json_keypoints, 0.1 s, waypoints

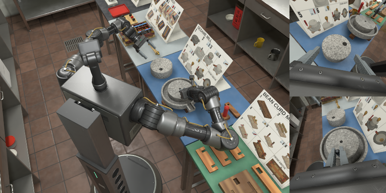R 463 -233 168, 45 62 -64, 81 -59 -1, 13. L 686 137 149, 1 -79 -62, -100 -1 0, 110. Base. Camera -490 -655 1370, 51 38 -77, 52 -85 -8
{"right": {"points": [408.7, -307.9, 244.7, 449.3, -223.6, 167.8, 475.7, -242.8, 167.6]}, "left": {"points": [684.8, 232.0, 222.4, 620.6, 136.9, 148.5, 750.6, 137.9, 148.5]}, "base": [0.0, 0.0, 0.000]}

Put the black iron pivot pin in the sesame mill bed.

{"right": {"points": [445.3, -259.8, 245.0, 501.0, -186.3, 167.7, 515.6, -200.0, 167.7]}, "left": {"points": [682.7, 232.6, 221.7, 619.8, 136.4, 148.1, 749.8, 139.0, 148.5]}, "base": [-0.1, 0.0, 0.000]}
